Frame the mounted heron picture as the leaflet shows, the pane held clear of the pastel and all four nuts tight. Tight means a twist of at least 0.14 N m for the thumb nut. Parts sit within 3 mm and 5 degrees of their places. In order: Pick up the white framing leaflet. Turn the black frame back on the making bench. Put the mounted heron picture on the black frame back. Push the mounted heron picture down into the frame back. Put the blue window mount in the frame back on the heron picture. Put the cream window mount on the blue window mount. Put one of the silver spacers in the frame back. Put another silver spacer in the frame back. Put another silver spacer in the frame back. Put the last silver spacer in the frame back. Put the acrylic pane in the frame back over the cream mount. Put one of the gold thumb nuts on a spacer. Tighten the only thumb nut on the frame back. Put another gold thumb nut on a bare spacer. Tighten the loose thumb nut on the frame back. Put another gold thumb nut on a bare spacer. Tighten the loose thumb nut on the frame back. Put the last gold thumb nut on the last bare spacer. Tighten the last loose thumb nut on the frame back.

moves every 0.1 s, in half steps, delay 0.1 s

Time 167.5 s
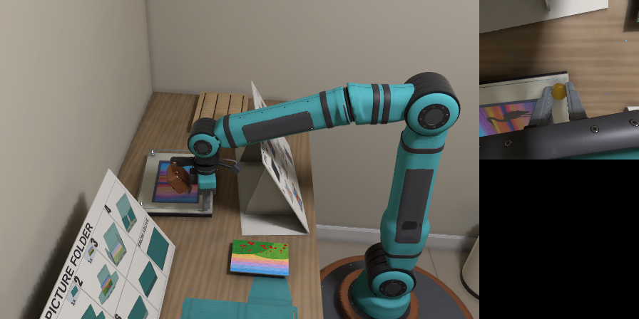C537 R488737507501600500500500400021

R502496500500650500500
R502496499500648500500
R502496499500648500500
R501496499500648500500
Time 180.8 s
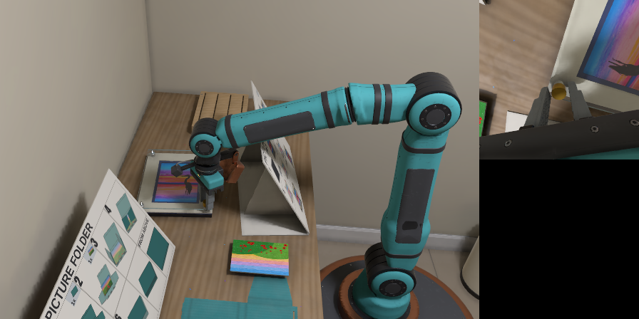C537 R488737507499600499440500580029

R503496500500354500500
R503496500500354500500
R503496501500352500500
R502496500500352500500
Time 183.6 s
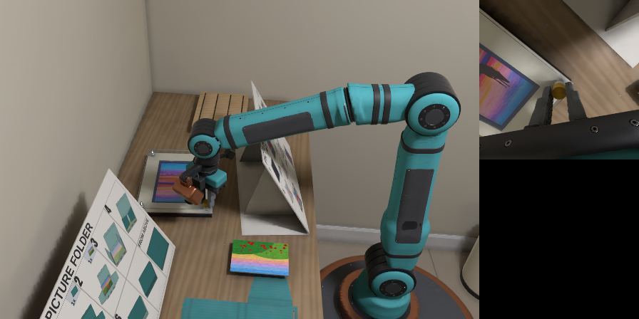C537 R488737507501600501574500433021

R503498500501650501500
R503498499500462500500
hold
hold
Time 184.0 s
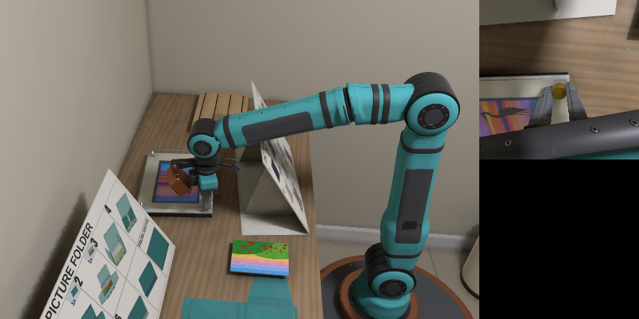C537 R489737507501600501525500403021

hold
hold
R503498500500502500500
R503498500500524500500
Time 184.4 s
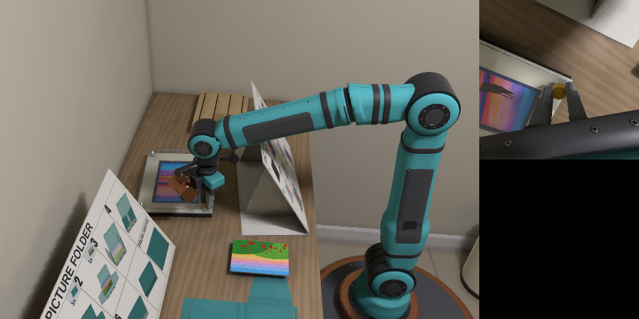C537 R488737507501600501563501422021

R503498500500534500500
R503498500500536500500
R503496499500526500500
R503498499500518500500
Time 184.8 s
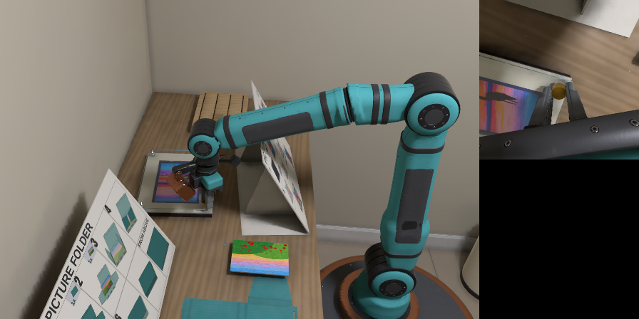C537 R488737507501600501549500413021

hold
hold
hold
hold
R503498499500512500500
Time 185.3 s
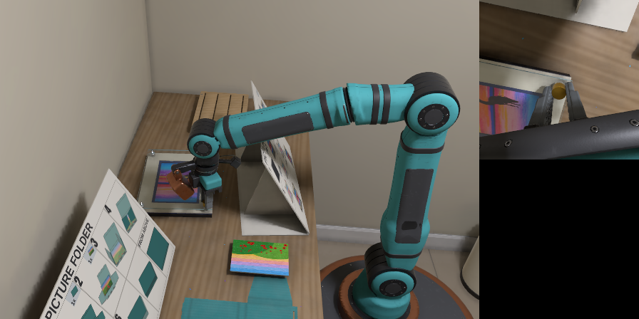C537 R488737507501600501544500410021

R502498501500524500500
R502496501500530500500
R502496501501528503500
R502496501501522503500
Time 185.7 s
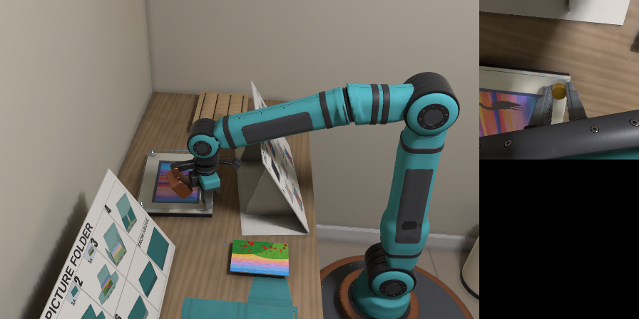C537 R489737507502600501534500406021

hold
R502496501500508500500
hold
hold
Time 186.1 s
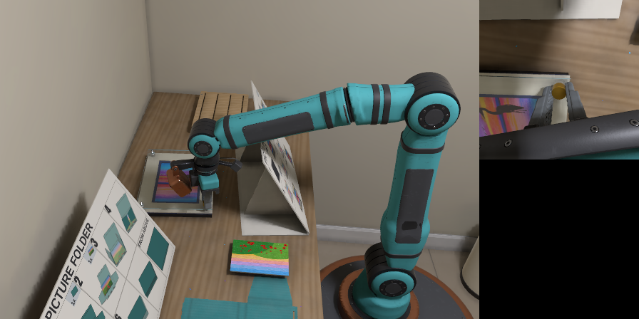C537 R489737507501600501527501404021

hold
R502496501500512500500
R502496501502524501500
R502496501502530501500
R502496500502530502500
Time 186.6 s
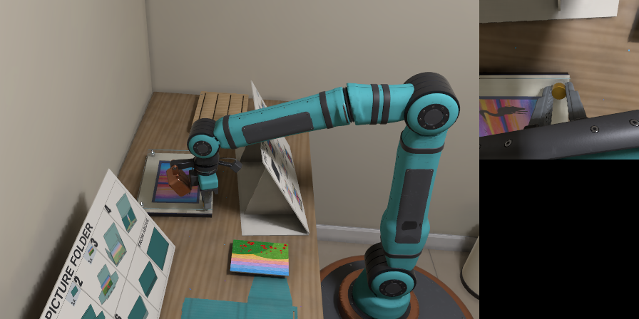C537 R489737507502600501522501402021

R504496501500522502500
R504496501500514500500
R502496500500508500500
hold
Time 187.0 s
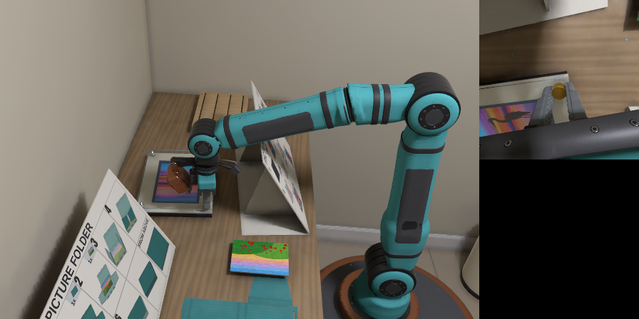C537 R489737507501600501508501400021

hold
hold
R502496500500512500500
R502496500502524500500
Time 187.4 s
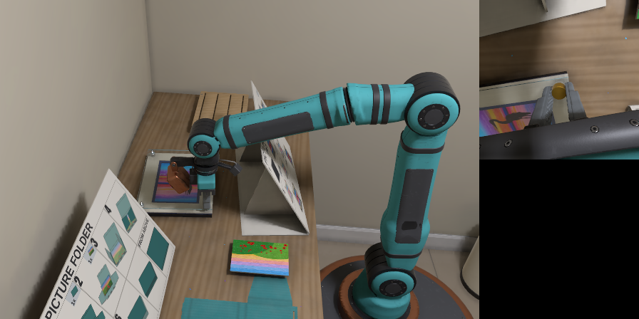C537 R489737507501600501507501400021

R502496500502530500500
R502496500502528502500
R502496500500522502500
hold
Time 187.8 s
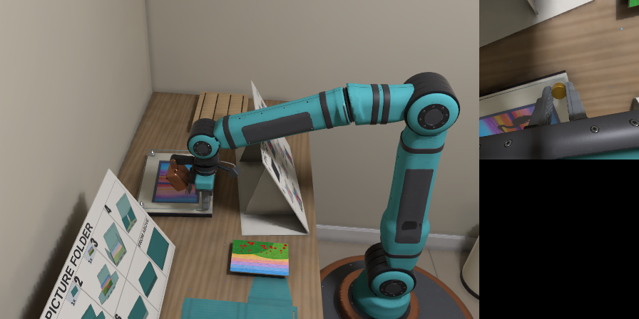C537 R488737507501600501492501400021

R502496502500508500500
hold
hold
hold
R502496502500502500514
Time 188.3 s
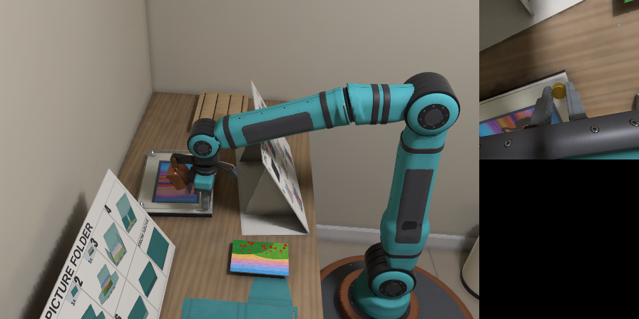C537 R488737507501600501488501401021

R502496500500502500512
hold
hold
hold
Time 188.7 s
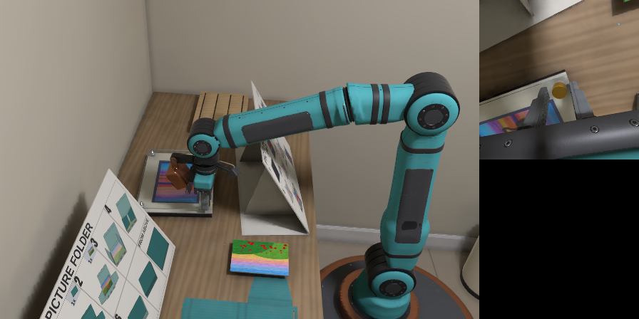C537 R488737507502600501487501401033

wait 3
R502470502
R501442510502502500505
R499420542502512498500
R494416579501524494500
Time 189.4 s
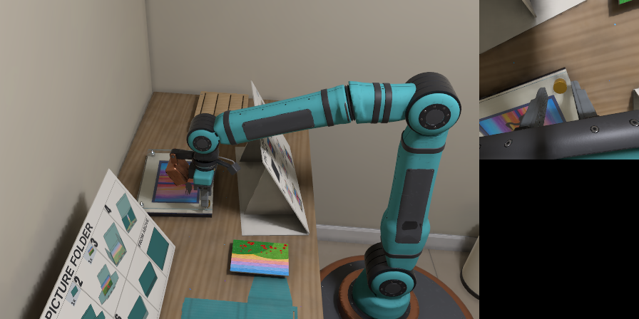C537 R488732508502600501487502401038

R491434621501536492500
R490454644502544489500
R490472657501548487500
R488484660502550487504
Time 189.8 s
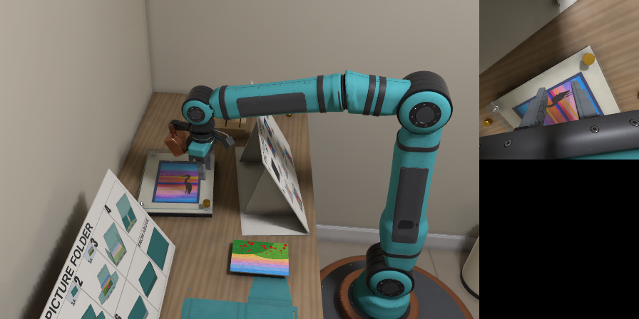C537 R487722527506600501468503405038

R487492661503550486500
R485498663505550487500
R484504662504550486500
R486510662504550488500
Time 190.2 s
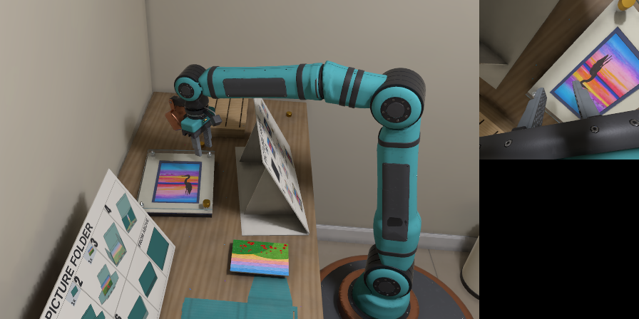C537 R484720553514599499443507418042

R487516660503550488500
R489524655504548489503
R490544637503542489500
R490562611504534490495
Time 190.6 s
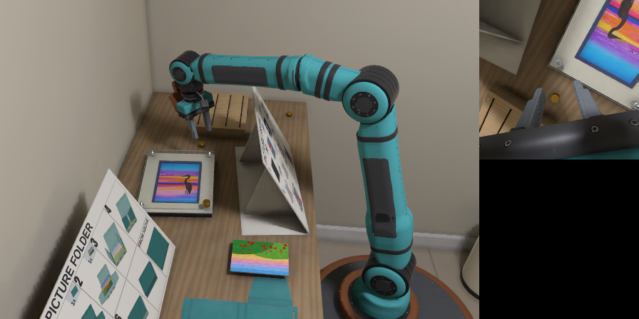C537 R481723578519598495423512437045

R492570572503522492500
R495564538502512497500
R500544514
R504522505
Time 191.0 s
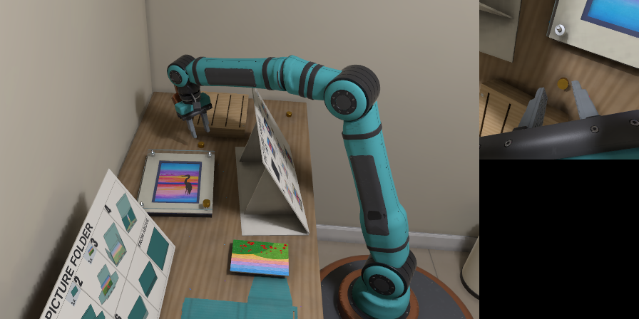C537 R480734590523597493417516447040

R503508502
hold
hold
hold
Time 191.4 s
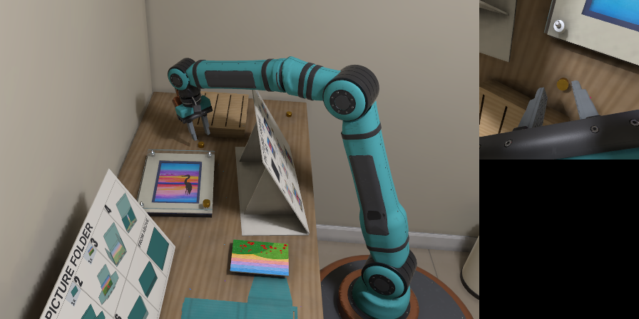C537 R480736590523597493416516448040

hold
R502516501
R503534502
R503546502
R504546500
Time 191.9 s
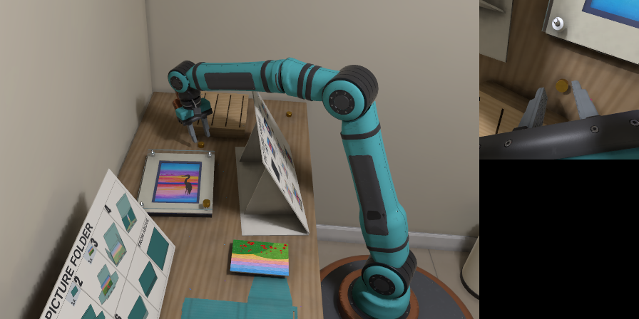C537 R480740590523597493416516447040

R503530499
hold
hold
R503498499500500500460
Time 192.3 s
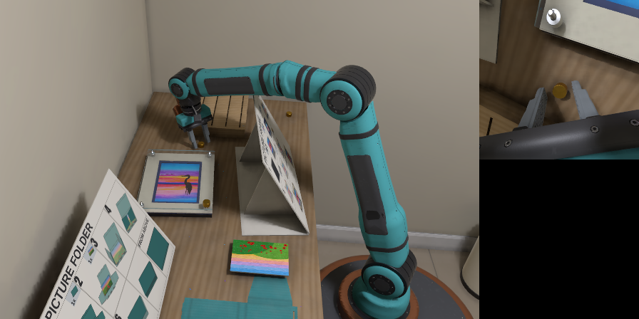C537 R480745591523597493416516447040

hold
hold
hold
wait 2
R503472499
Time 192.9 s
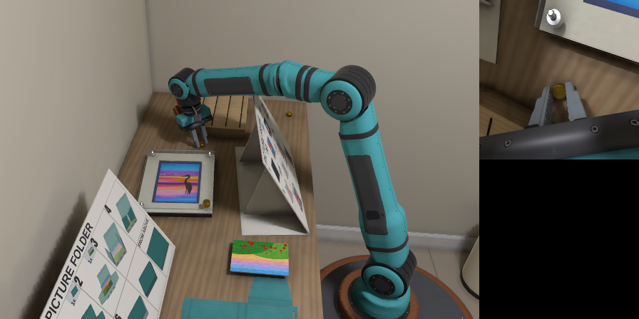C537 R480745590523597493416516447021

R500448500500496500500
R497424498499482502500
R492420495496464502500
R487434491495448504500
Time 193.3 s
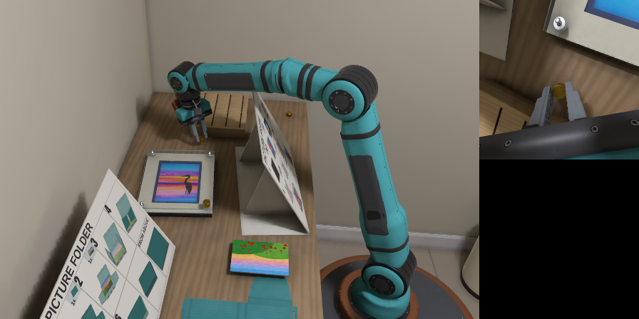C537 R480737590523597494419516443021

R483452490493438502500
R481470488492434503500
R479482487491432503500
R481488485492432503500
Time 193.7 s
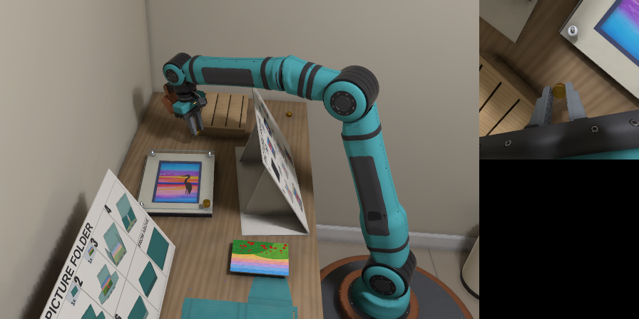C537 R477730589522597498443512419021

R480490484492430503500
R479492486493430504500
R478496487493430503500
R475498486493432504500
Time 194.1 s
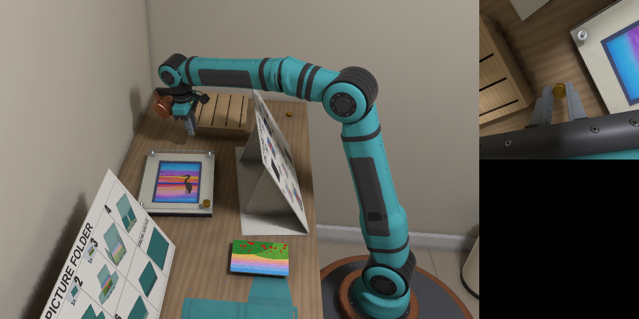C537 R473729586521598503479507403021

R475498484492432503500
R475498486492432503500
R474498485494430502500
R476496485494430501500
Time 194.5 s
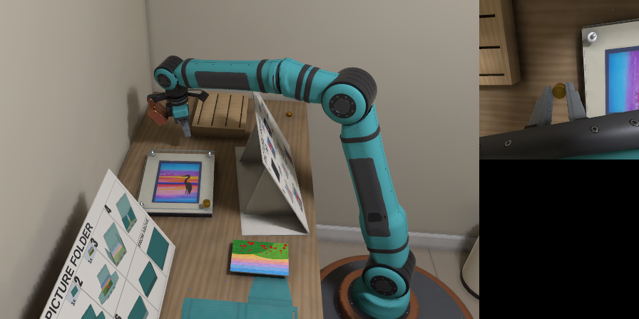C537 R468729584518598506517503402021

R475494484496430501500
R473490485496430501500
R472488485496430500500
R470486485497430501500
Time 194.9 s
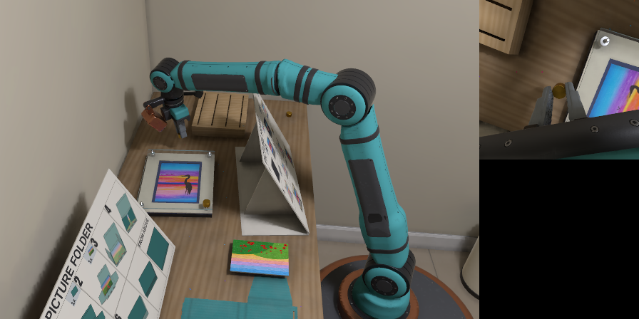C537 R464728582514598510554501416021

R470482483497432500500
R471480482499432501500
R471478481499430501500
R470476480498430501500
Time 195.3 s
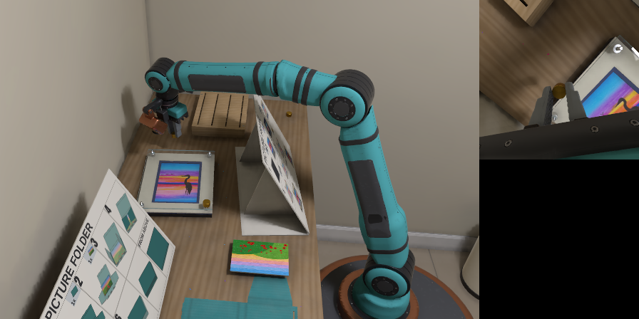C537 R458726579510599513582499443021

R469474479498430501500
R469474477499430503500
R470474477501430502500
R469474477501430502500
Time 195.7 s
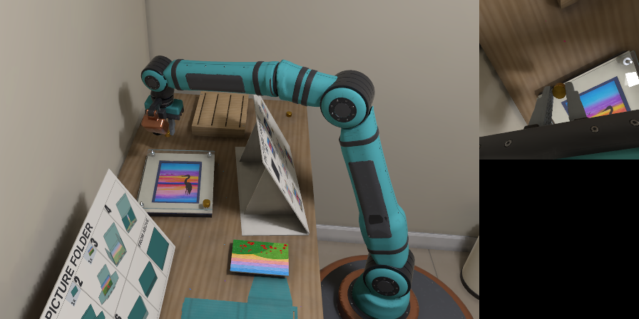C537 R453723575503599515598500480021

R470474476500430502500
R471476476500430500500
R471480475502430502500
R472486474502430502500
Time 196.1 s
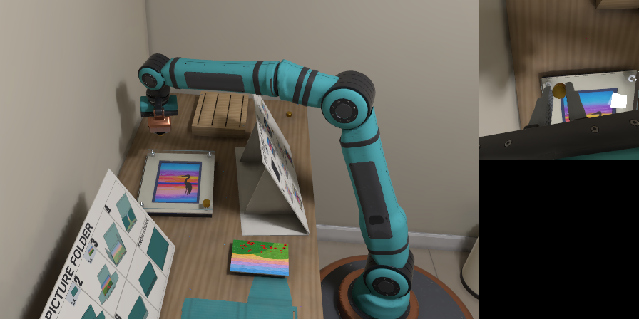C537 R448719572497599515598500520021

R474496473501432502500
R477512477502438501500
R483528481502448501500
R489542487500464500500
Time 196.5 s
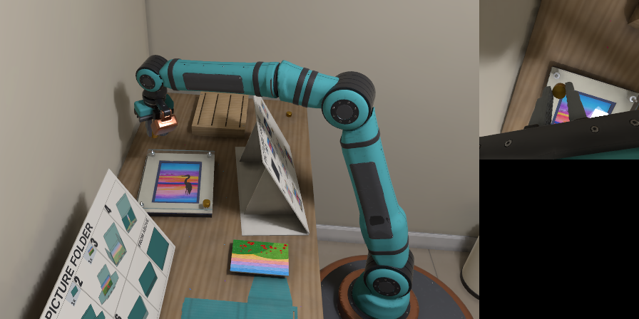C537 R443719567491599514584500554021

R497546491500478500500
R499536494
R503520497
hold
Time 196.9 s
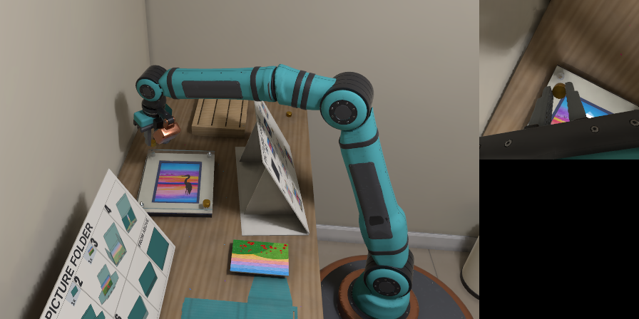C537 R442727566489599513576500565021

hold
hold
R497508510
R491518516
R490526518
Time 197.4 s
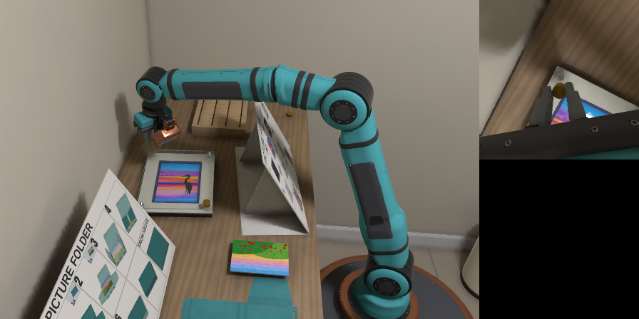C537 R442727566489599513576500565021

R494526510
R499516504
hold
hold
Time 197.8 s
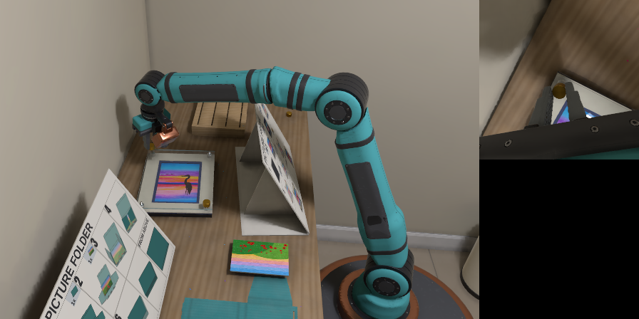C537 R440732568489599513576500565021

hold
R502500501
R502502501
R502502501
R503502500
